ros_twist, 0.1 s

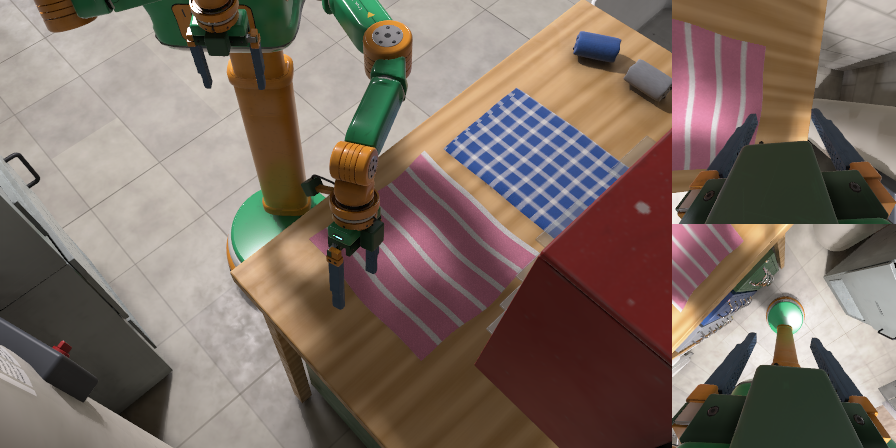R 225 38 1135, 0 0 -100, 0 -100 0, 80. L 540 255 1030, 34 2 -94, 80 -53 28, 80. Camera 919 276 1906, -48 -6 -87, -6 100 -3

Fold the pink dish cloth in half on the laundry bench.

right_twist: {linear: {x: 0.000, y: 0.000, z: 0.000}, angular: {x: 0.00, y: 0.00, z: 0.00}}
right_gripper: {position: 0.080}
left_twist: {linear: {x: 0.072, y: 0.189, z: 0.085}, angular: {x: 1.02, y: -0.17, z: -0.29}}
left_gripper: {position: 0.080}
